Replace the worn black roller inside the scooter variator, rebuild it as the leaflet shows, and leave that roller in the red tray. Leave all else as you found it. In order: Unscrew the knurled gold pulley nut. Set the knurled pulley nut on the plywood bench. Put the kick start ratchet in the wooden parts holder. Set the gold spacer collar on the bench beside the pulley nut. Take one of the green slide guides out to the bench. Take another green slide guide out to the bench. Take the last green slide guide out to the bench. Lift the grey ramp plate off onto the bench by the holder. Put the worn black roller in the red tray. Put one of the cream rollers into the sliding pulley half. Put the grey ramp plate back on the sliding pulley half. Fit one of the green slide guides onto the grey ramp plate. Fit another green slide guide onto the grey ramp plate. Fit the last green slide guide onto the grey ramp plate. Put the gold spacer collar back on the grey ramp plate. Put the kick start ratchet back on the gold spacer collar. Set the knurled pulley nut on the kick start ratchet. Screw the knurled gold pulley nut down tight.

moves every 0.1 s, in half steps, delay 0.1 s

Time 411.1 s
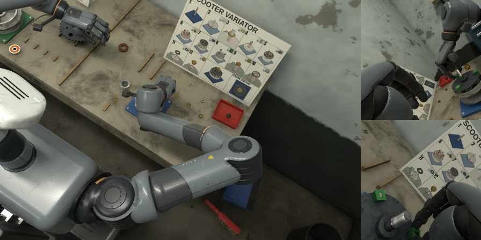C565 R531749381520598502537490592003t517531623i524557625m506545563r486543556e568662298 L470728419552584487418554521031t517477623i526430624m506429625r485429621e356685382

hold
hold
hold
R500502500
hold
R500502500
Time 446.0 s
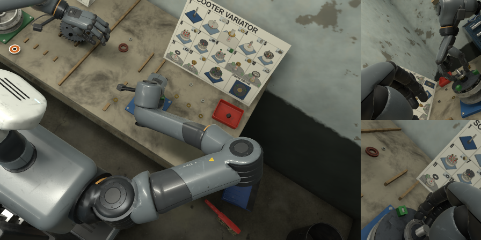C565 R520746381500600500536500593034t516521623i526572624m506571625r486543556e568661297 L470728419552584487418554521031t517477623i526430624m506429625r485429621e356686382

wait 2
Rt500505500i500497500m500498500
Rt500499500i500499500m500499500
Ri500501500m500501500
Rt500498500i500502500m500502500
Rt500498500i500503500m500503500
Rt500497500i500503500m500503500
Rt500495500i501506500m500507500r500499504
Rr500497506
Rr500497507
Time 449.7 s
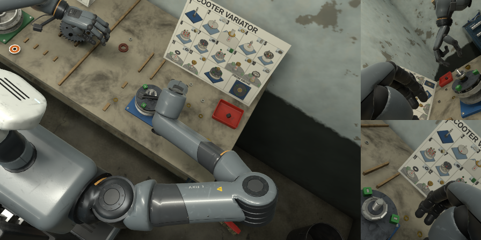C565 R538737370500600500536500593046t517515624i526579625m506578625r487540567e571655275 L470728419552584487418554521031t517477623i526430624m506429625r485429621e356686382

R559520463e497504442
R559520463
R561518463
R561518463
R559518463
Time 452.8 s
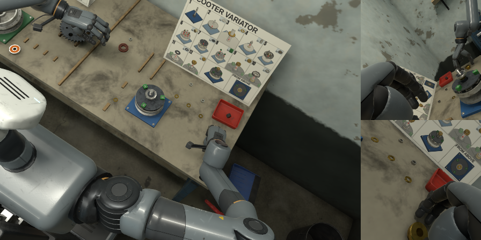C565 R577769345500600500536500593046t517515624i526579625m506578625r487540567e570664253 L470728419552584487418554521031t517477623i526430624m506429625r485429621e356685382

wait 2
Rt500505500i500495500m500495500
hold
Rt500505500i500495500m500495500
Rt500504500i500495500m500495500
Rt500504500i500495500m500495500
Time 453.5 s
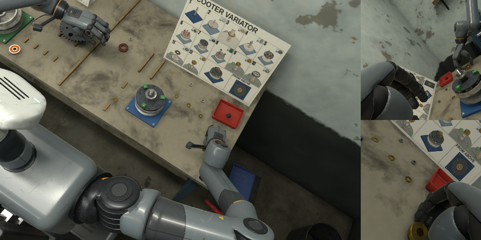C565 R577769345500600500536500593036t517520624i526574625m506573625r487540567e570664253 L470728419552584487418554521031t517477623i526430624m506429625r485429621e356685382

Rt500504500i500495500m500495500
Rt500504500i500495500m500495500
Rt500504500i500495500m500495500
Rt500500499i500499500m500497500
Rt500505499i500498500m500498499r500500499
Rt501511498i500496499m500496498r500500497
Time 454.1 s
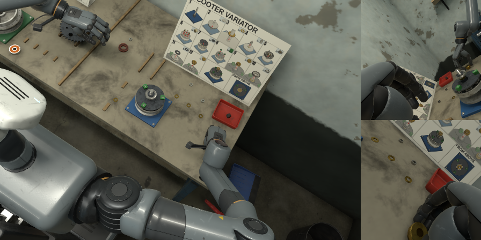C565 R577769345500600500536500593027t517523624i525567625m506566625r487540567e570664253 L470728419552584487418554521031t517477623i526430624m506429625r485429621e356685382

Rt501515497i500494498m500495497
Rr500500497
Rt501514497i499493498m500493498r500500497
Rr500500497
Rr500500497
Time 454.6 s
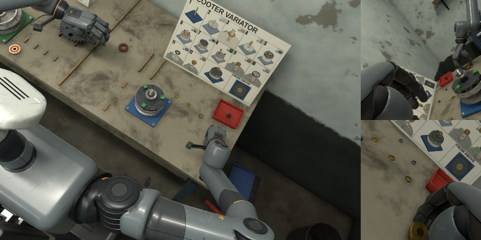C565 R577769345500600500536500593025t517526623i525567624m506567624r487540563e570664253 L470728419552584487418554521031t517477623i526430624m506429625r485429621e356685382

hold
Rr500500497
hold
hold
R500490500r500501498
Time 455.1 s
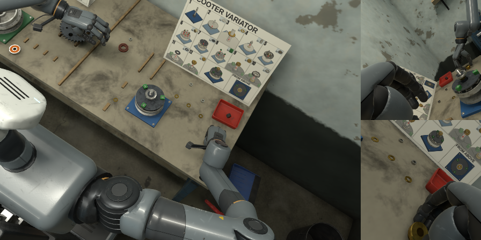C565 R577769345500600500536500593024t517526624i525567624m506566625r487540558e570664253 L470728419552584487418554521031t517477623i526430624m506429625r485429621e356685382

R500478500
R500464500
R498454500500498500500r500502499
R492452503500490500500
R487454509500482500500
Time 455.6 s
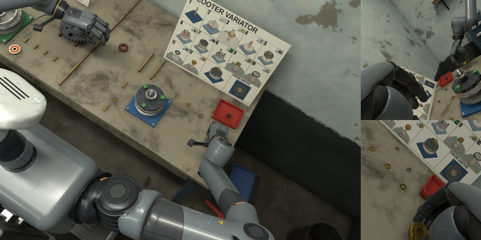C565 R577761345500600500534500594024t517526624i525567624m506566625r486542556e568661250 L470728419552584487418554521031t517477623i526430624m506429625r485429621e356685382

R481458513500476500500
R477462514500470500500
R475464514500466500500
R475464514500466500500e496492498
R475464514498466500500
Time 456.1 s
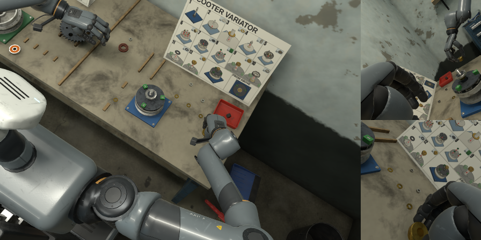C565 R571750349500600501509499600024t517526624i525567624m506566625r486543556e566656248 L470728419552584487418554521031t517477623i526430624m506429625r485429621e356685382

R475464514498466500500
R475462516500466500500
R475464514500466500500
R475466514498466500500
R473468516498466500500
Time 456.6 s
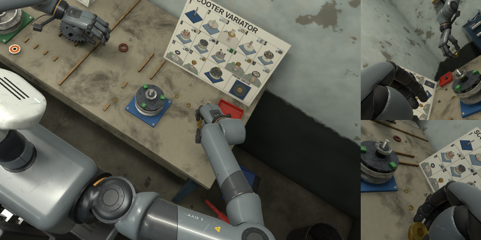C565 R565740353500600500477500597024t517526624i525567624m506566625r486543556e566653249 L470728419552584487418554521031t517477623i526430624m506429625r485429621e356685382

R472478518500466500500
R472486518500468500500
R473492516500468500500
R473492516500466502500
R470492518500466502500
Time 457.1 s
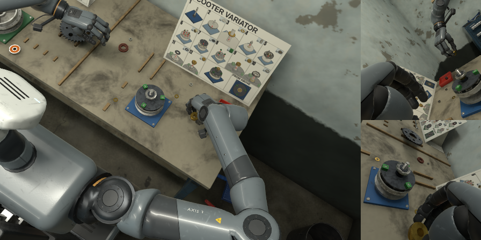C565 R557736357500600500448500586024t517526624i525567624m506566625r486543556e568651256 L470728419552584487418554521031t517477623i526430624m506429625r485429621e356685382

R472492518500468500500e505494541
R472492518500468500500
R472490518500466500500
R472492518500466500500
R472492518500468500500
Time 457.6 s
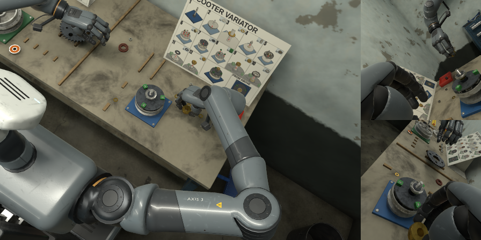C565 R550733362500600500424500565024t517526624i525567624m506566625r486543556e569651267 L470728419552584487418554521031t517477623i526430624m506429625r485429621e356686382

R472492518500468500500
R473492516498466500500
R473492516498466500500
R470492518500468500500e498500544
R470492518500468500500e496500546
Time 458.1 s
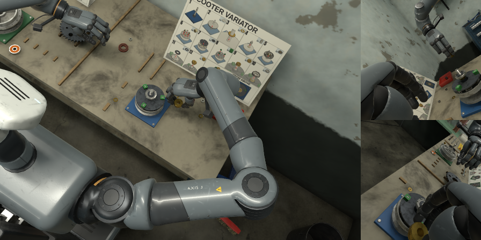C565 R542731367500600500408500538024t517526624i525567624m506566625r486543556e570652278 L470728419552584487418554521031t517477623i526430624m506429625r485429621e356686382

R472492518500468500500e494502546
R473494516500466500500e494506544
R471494516500466500500e492506546
R473498516500468500500e490508545
R475502516500468500500e490510545
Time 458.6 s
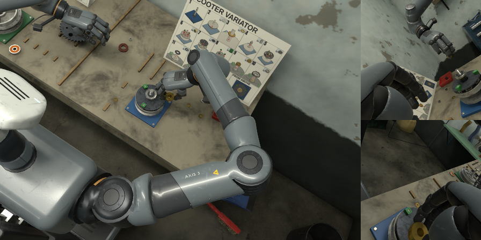C565 R534730372500600500400500508024t517526624i525567624m506566625r486543556e569653290 L470728419552584487418554521031t517477623i526430624m506429625r485429621e356685382

R475504516500466500500e488512547
R475506516500466500500e486512547
R475504516500468500500e484512545
R477504514500468500500e485510543
R477504514500468500500e483510543
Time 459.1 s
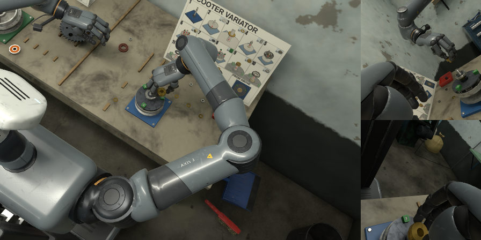C565 R528731376500600500403500477024t517526624i525567624m506566625r486543556e565656303 L470728419552584487418554521031t517477623i526430624m506429625r485429621e356686382

R475504516500468500500e478510544
R475506516500466500500e476512544
R477506514500466500500
R481508511500470498500
R487512507500476498500t503513497m500492497
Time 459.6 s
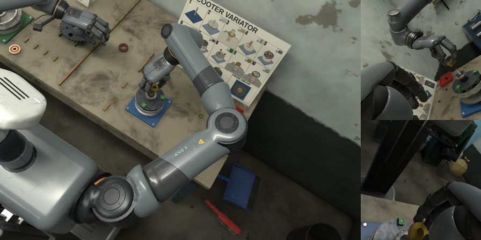C565 R521733381500600500415500448024t517526624i525567624m506566625r486543556e559659314 L470728419552584487418554521031t517477623i526430624m506429625r485429621e356685382

R494514504500482500500
R498512500500486500500
R500506500
hold
Rt500514497m500493498
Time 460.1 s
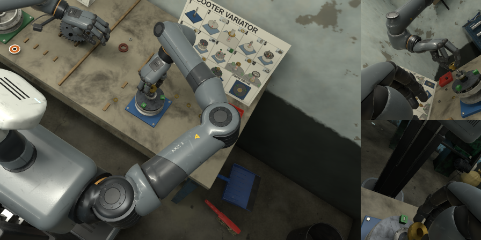C565 R520736381500600500422500437024t518525624i525567624m506566625r486543556e557662319 L470728419552584487418554521031t517477623i526430624m506429625r485429621e356686382

hold
hold
hold
R500500500
R500502500
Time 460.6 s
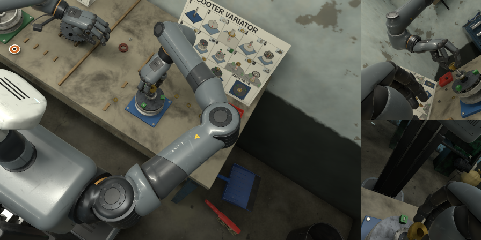C565 R520736381501600500422500437024t517525624i525567624m506566625r486543556e557662319 L470728419552584487418554521031t517477623i526430624m506429625r485429621e356686382

hold
R498504498
hold
R500502500
R500502500
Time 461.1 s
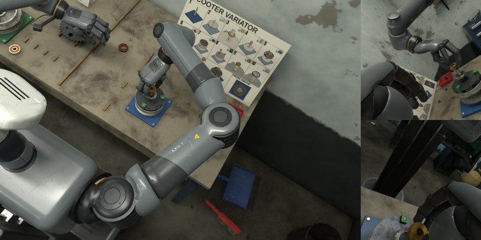C565 R520736381501600500422500437024t517525624i525567624m506566625r486543556e557662319 L470728419552584487418554521031t517477623i526430624m506429625r485429621e356686382

R500504500
R500504500
hold
R500502498
hold
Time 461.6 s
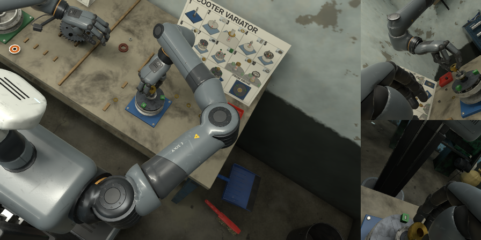C565 R520737381501600500422500437024t517525624i525567624m506566625r486543556e557663319 L470728419552584487418554521031t517477623i526430624m506429625r485429621e356686382

hold
R500500500
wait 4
R500500500
R500502500
hold
R500502498
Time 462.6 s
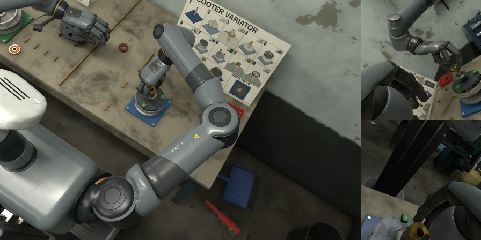C565 R520738381501600500422500437024t517525624i525567624m506566625r486543556e557663319 L470728419552584487418554521031t517477623i526430624m506429625r485429621e356686382

R500502500
R500502500
R498502500t500513497m500492497
R498502500
R500502500
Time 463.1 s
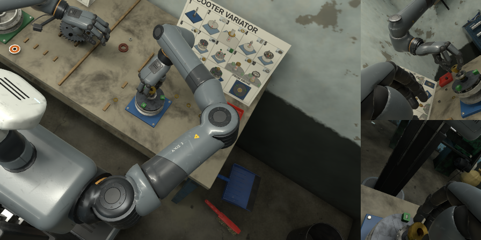C565 R520739381501600500422500437024t517525624i525567624m506566625r486543556e557664319 L470728419552584487418554521031t517477623i526430624m506429625r485429621e356686382

R500502498
R500502498e498496502
R500502500e498496502
R500502500e498498502
hold
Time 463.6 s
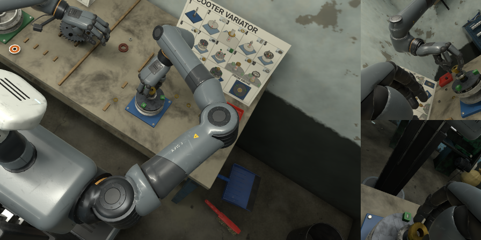C565 R520740381501600500422500437024t517525624i525567624m506566625r486543556e556663320 L470728419552584487418554521031t517477623i526430624m506429625r485429621e356686382

R500502500
R500502500
hold
R498502500
R498502500
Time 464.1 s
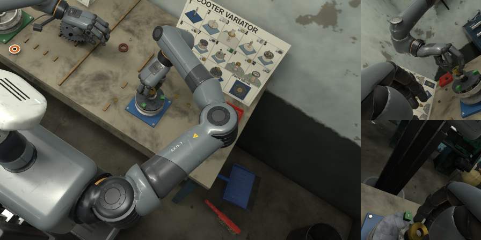C565 R520740381501600500422500437024t517525624i525567624m506566625r486543556e556664320 L470728419552584487418554521031t517477623i526430624m506429625r485429621e356686382

hold
R500498500
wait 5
R498500500500504500500
R498502500500514500500
R500502500500526502500
R500502500500538502500
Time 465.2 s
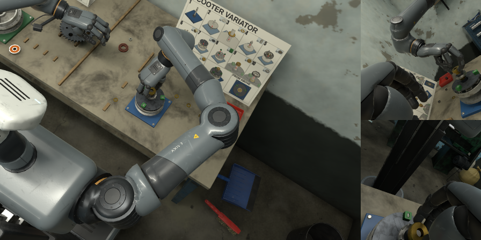C565 R520740381501600500419500441024t516525624i525566624m506566625r486543556e557664319 L470728419552584487418554521031t517477623i526430624m506429625r485429621e356686382

R500502500500548500500
R500502500500554500500
R500502500500558500500t502514496i500495499m500493497
R500502500500558500500
R500500500502558500500
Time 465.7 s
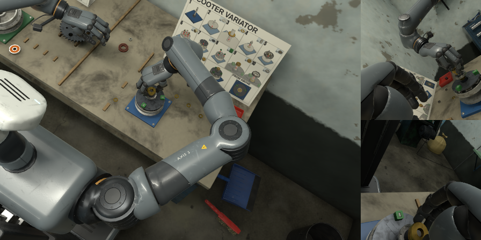C565 R520741381500600500402500482024t516525624i525566624m506566625r486543556e563662310 L470728419552584487418554521031t517477623i526430624m506429625r485429621e356686382

R500500500502558500500
R502500500500556500500
R502500500500556500500
R502502500500558500500
R502502500500558500500
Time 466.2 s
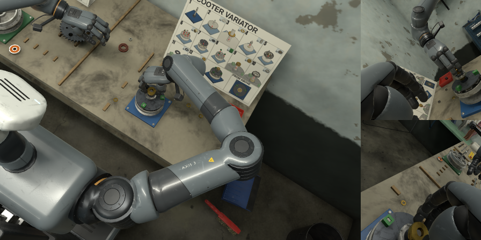C565 R520741381500600500407500536024t517526623i525567625m506566624r486543556e567657298 L470728419552584487418554521031t517477623i526430624m506429625r485429621e356686382

R502500500500556500500
R500502500502556500500
R479498508504556504500
R480504500500552506500
R500498500500546496500
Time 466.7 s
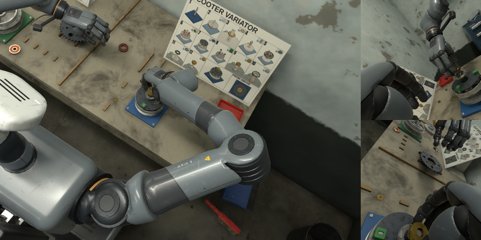C565 R519741381499600501438499579025t516523623i525565624m506564624r486543556e561640296 L470728418552584487418554521031t517477623i526430624m506429625r485429621e356686382

R508498499500558494500t504517497i500499500m500496499e554584446
R510502499502564500500e537566465
R506502500502540504500t504516497m500493498e509518493 L498498498
R504502500500514502500t502514497i500495499e494488506 L498500500
Re489480509
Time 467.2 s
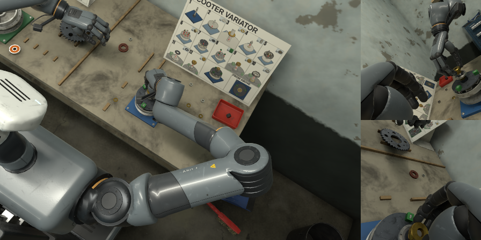C565 R520740381499600500477499597024t517526623i525567625m506567625r486543556e567649290 L470728418552584487418554521031t517477623i526430624m506429625r485429621e356686382

Re489480511
Re489482513
Re491484511
Re491486509
Re491486509
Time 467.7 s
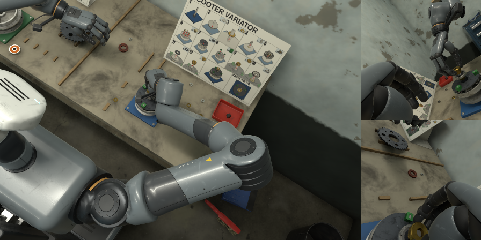C565 R520740381499600500478499598024t518525624i525567625m506566625r486543556e564644292 L470728419552584487418554521031t517477623i526430624m506429625r485429621e356686382

Re491486509
Re491488509
Re489490509 L502500500
Re491490507
Re491490507
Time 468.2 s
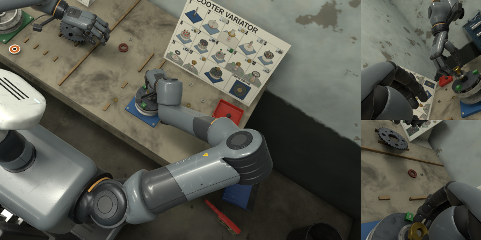C565 R520741381499600500478500598024t518525624i525567625m506566625r486543556e562640294 L470728419552584487418554521031t517477623i526430624m506429625r485429621e356686382

Re491490507
R502502500t500514496i500494498e491492507
Re493492507
Re493492507
Re493492507
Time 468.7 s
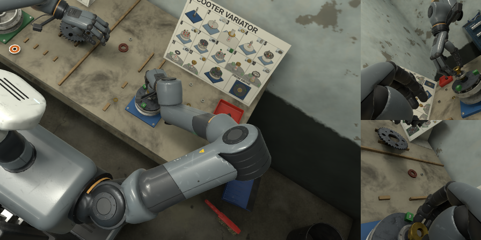C565 R520741381499600500478500598024t518526623i525567624m506566625r486543556e560637296 L470728419552584487418554521031t517477623i526430624m506429625r485429621e356686382

Re491492507
Re491492507
Re491492507
Re491492507
Re491494507
